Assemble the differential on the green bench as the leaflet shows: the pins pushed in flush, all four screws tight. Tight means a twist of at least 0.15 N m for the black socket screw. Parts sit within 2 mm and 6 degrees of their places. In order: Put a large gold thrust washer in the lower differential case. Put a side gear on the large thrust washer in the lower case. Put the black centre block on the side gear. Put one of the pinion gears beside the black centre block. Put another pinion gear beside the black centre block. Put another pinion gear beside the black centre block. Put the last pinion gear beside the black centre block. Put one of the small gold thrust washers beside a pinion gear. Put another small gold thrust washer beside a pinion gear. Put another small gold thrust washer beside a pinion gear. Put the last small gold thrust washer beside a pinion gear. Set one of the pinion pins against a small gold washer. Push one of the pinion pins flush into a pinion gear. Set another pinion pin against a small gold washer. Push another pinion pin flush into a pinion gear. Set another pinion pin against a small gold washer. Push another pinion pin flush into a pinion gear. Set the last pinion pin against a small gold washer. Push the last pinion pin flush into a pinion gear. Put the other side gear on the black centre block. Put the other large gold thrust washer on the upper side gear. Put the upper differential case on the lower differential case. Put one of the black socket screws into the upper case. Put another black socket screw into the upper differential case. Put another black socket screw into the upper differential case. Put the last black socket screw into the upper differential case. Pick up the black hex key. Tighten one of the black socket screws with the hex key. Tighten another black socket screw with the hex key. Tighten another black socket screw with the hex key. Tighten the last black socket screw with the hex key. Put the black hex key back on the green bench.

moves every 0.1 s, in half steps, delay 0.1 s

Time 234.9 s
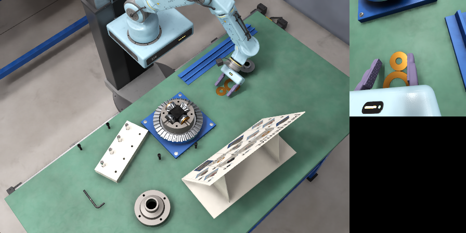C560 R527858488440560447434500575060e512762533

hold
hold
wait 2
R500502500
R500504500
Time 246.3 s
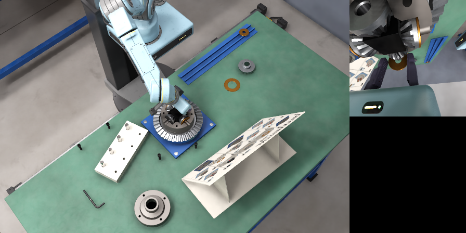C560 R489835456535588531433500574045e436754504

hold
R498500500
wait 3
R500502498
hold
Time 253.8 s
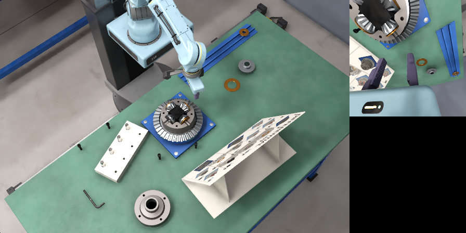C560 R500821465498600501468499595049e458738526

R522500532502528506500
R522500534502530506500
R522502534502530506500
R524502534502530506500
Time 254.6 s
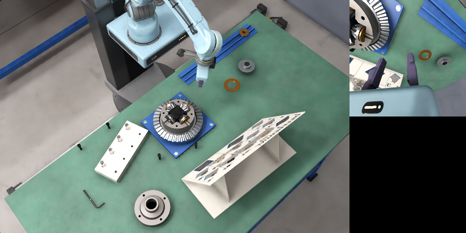C560 R511822481490599506518496598049e467736533

R522498536502530504500
R522498536502530504500
R523498538504530506500
R525500538504530506500
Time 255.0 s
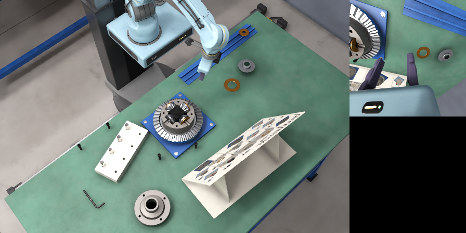C560 R516821489488599510540496592054e470735535

R524502536502530506500
R524500536502530506500
R526498536502530506503
R524498536502530506500
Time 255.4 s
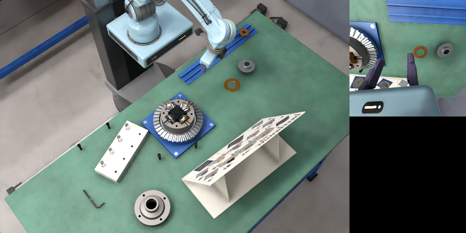C560 R521821497486598515560497580054e473735538

R524498536502530504500
R522498536502530504500
R522500536504528506500
R524502536506528504500
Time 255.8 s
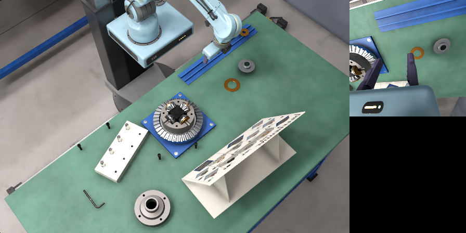C560 R526821505486597519577499563057e476735540

R526506534508530503500
R524508532508530503503
R524512532510528501503
R524516532514526499503
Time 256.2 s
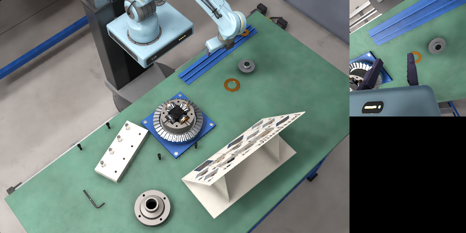C560 R532822512489596527590498544059e478736540

R524518534514526497495
R526518536514526497500
R525514538514526497500
R526514536514528497500
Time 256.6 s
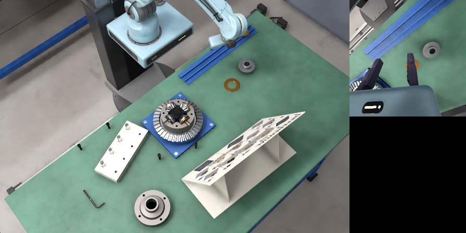C560 R537825519496593537596493527055e480737539

R526516536514528497500
R528516534516526499500
R528516534514526499500
R528514534514528497500
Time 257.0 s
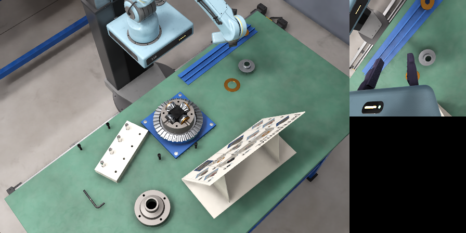C560 R544829528508587548599490503055e483738539

R526514536514528497500
R526514534514526497500
R526516536514526497500
R526516536514526497500
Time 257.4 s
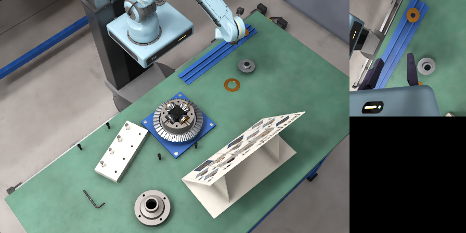C560 R550833536520581554597489481055e484739539

R526514536514526497500
R526514534514526497500
R528514534514528497500
R530514536514528497500
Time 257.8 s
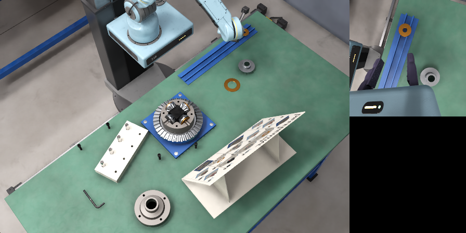C560 R555836544533575558591490460055e486740539

R528516536514528499500e509508491
R528518532514526499500
R528516530514526497500
R528516534514526497500
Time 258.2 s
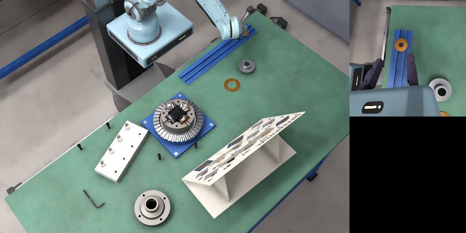C560 R561839550545569557582494443055e488742537

R528518532514526497500
R524524528514524497500
R515534519508518499500
R507544513504510498500
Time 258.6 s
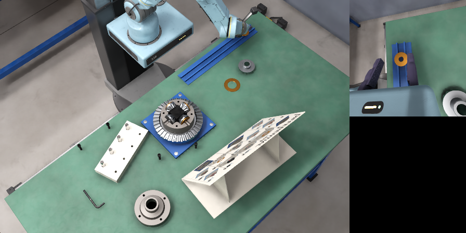C560 R567844557557562554569499428055e492745535

R502542506
R500536502
R498526500
R500520498
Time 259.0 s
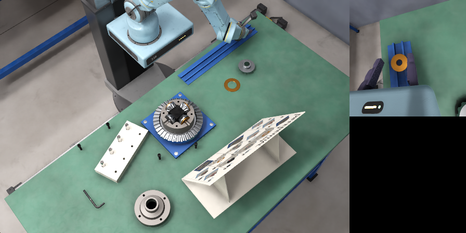C560 R568853559560560553566500425055e498751531

hold
R500502500
hold
hold
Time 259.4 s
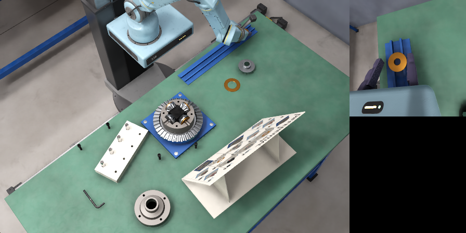C560 R568855559560560553566500425055e499752530

hold
R500502500
R500504500
R498506500
R498508502
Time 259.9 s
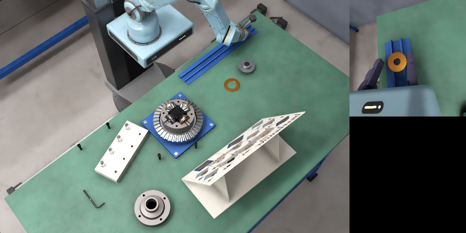C560 R568856559560560553566500425055e499753530

R498508500
R500506500
R500504500
R500506500
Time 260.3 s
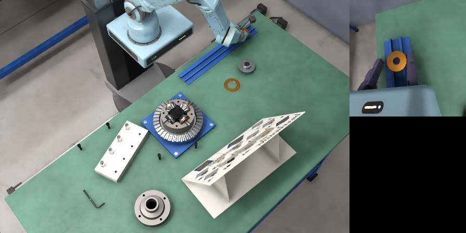C560 R568857559560560553566500425055e500754529

hold
hold
hold
R498500500500500500496
R498498502500500500491
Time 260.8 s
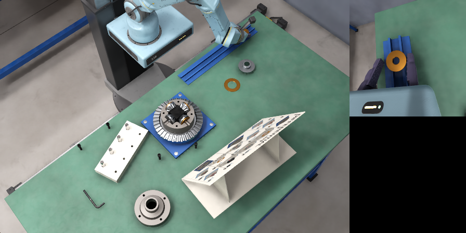C560 R568858559560560553566500425055e501754529

hold
hold
R500500500500500500495
hold
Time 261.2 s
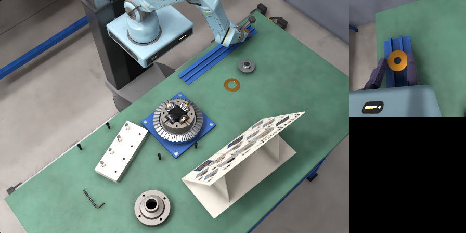C560 R567858559560560553566500425045e500754529

R500500500500500500493
hold
hold
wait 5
R500494500
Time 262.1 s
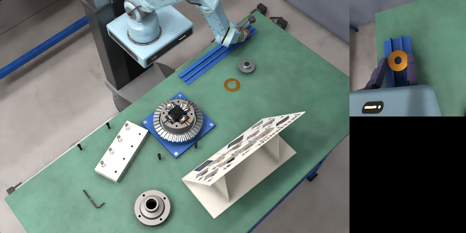C560 R567858559560560553566500425045e500754529

R500486498
R502478498
R502474500
R496468496500500502500
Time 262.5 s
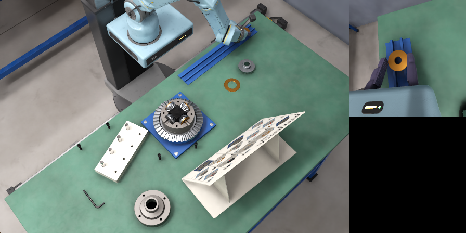C560 R568853559560560553566500425045e498751531

R491466489498500504500
R484468477496500506500
R478474464493500508500
R473476456491500507500
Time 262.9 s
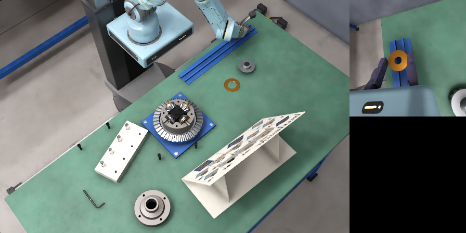C560 R564847554557564551566501425045e492745535

R471478454491500509500
R469480456491500511500
R469482456491500511500
R469482454491500509500
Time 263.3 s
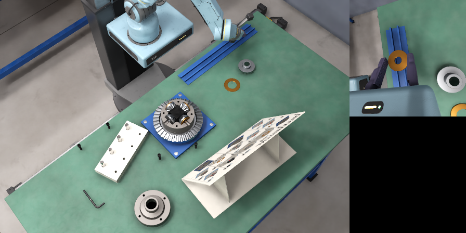C560 R557842544552572546566501425045e485740538

R469482454491500509500
R469482454491500509500
R469480454491500511500
R469480454491500511500
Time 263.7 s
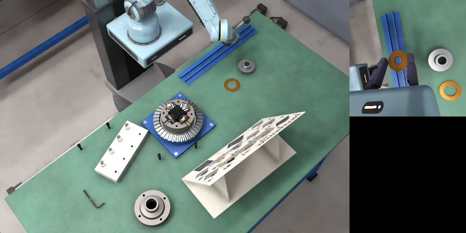C560 R550838534546578541566501425045e481737541

R469480454491500509500
R469480454491500509500
R469480456491500509500
R471480456489500509500
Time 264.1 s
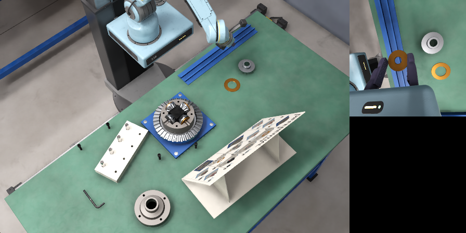C560 R543833524540584536566501425045e477734543

R469480454489500511500
R471482454491500511500
R469480454491500509500
R467480456491500509500
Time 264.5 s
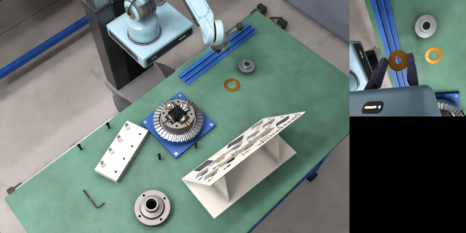C560 R536829513534589530566500425045e474733544

R465480455491500511500
R467482454491500511500
R467484454491500509500
R467484452491500509500
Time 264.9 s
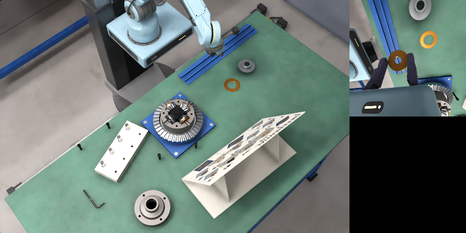C560 R529825503526594524566500425045e472732545

R468486448489500511500
R467490450489500511500
R467494452489502511500
R467496452489502511500
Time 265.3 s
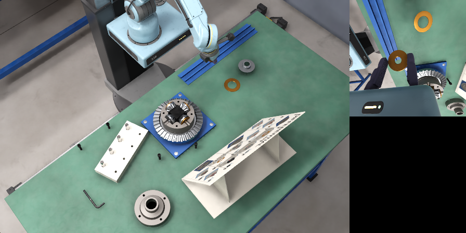C560 R521822492518597516566500425045e472733543

R467496452489500511500
R469496450491500511500
R470496448491500513500
R470498448489500513500
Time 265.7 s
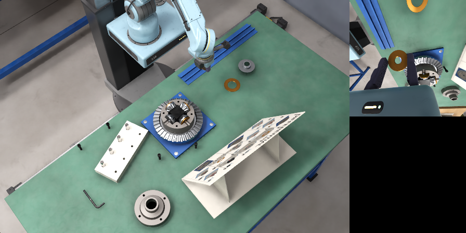C560 R514821481509599509566501425045e473734540

R469496450489500511500
R467494450489500511500
R469496452489500511500
R467496452489500511500
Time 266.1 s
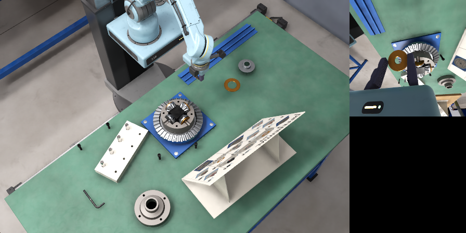C560 R508821471502600502566501425045e474736537

R467494450489500511500
R468494448489500511500
R469494450489500511500
R467494450489500511500
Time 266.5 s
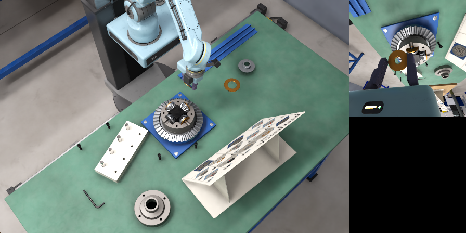C560 R501819460493600494566500425045e475738534

R465498451489500511500
R463502453489500511500
R461504455489500511500
R463508451489500511500
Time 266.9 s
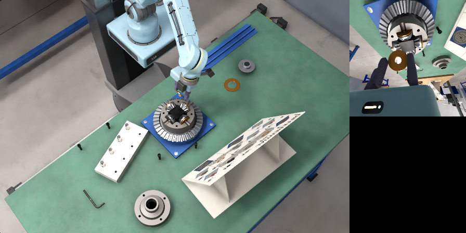C560 R491819448484598486566500425045e477741528

R463508449489500511500
R465510451491500511500
R469510454491500511500
R473516460489500511500
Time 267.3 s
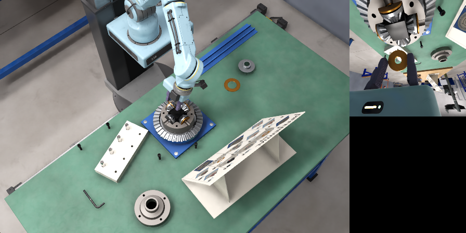C560 R485821439476595480566500425045e478744524

R478524466489500511500
R487530481491500509500
R495534492491500507500
R498532500494500506500
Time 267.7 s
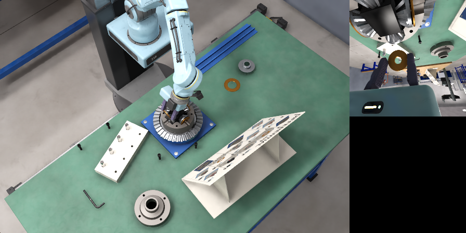C560 R480828432468591472566500425045e482749520

R498528500496500504500
R500522500498500504500e502506494
R500514500
R500508500
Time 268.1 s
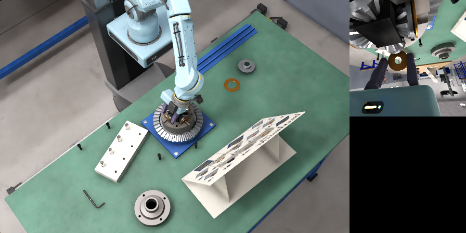C560 R480833432466589470566500425045e483750519

R500502500
hold
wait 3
R502502502
R502502504
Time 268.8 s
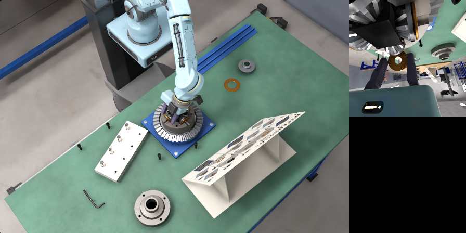C560 R480833433466589470566500425045e484750519

R502502504
R502502502
R504502502
R504502502
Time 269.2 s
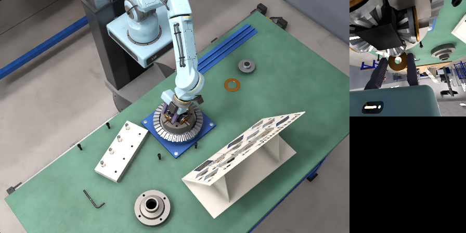C560 R481834433466589470566500425045e484750519

R504502504
R504504504
R502504502498500500500
R500504502
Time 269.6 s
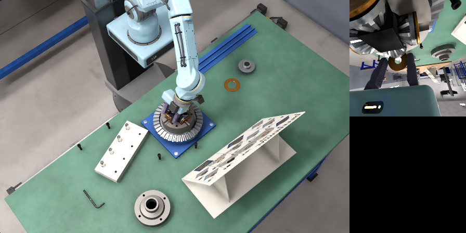C560 R481835434466589470566500425044e485750520

R500504502
R502504500
R502504500500502502500
hold
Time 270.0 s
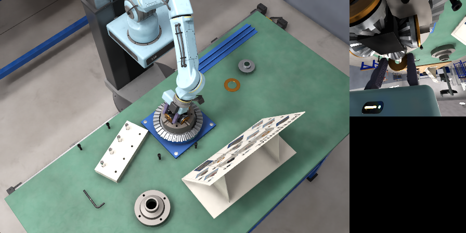C560 R481836434465589469566500425044e485751519

R500502502
R500504500500500500500
hold
R500502500
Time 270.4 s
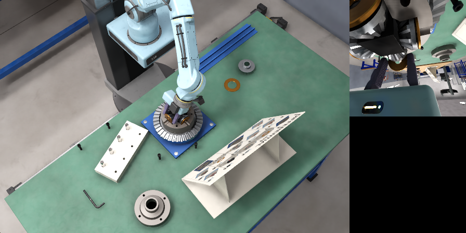C560 R481836434465588469566500425044e486751519

R500502502498500502500
R500504500
R500504500498500502500
R500504500498500502500
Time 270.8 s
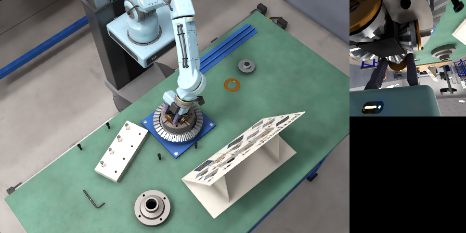C560 R481837434464588468566500425044e487751520

hold
R500504500498500502500
R498504500498500504500
R500504500
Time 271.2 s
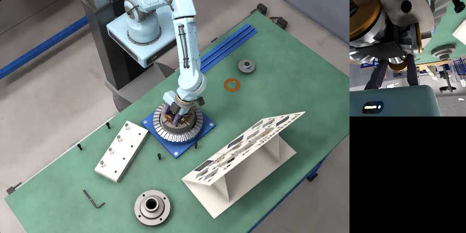C560 R481838434462586467566500425044e488752520

R500504500498500502500
hold
hold
R500500498
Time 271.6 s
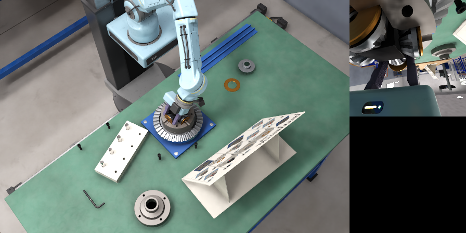C560 R481838434461586466566500425044e489752520

hold
hold
R500500500500500500514
R500500500500500500505
hold
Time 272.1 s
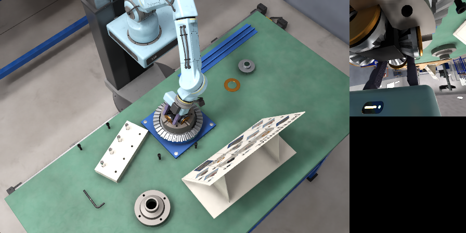C560 R481838434461586466566500424053e489752520

hold
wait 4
R500500500500500500506
hold
hold
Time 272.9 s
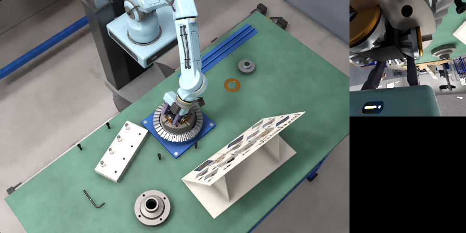C560 R481838434461586466566500424052e489752520

R500500500500500500497
hold
hold
hold
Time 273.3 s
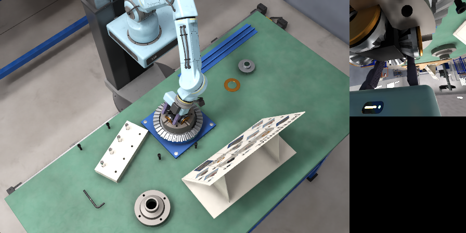C560 R481838434461586466566500424053e489752520

R502494500
R502486500
R500478498
R500476498502500498497
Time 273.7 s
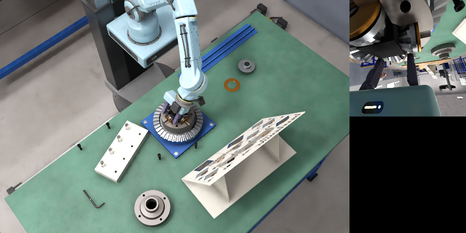C560 R482835434461586466566500425053e488751521

R500480502509500493500
R498484502513500485495
R496488502517500479500
R496494504520500477500
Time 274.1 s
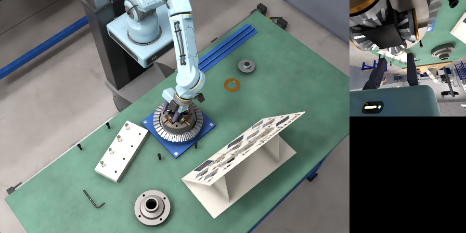C560 R481832434470592474565500424047e481749519

R496496506520500477500
R496496506520500477495
R496496504517498479500
R498498504517498479500
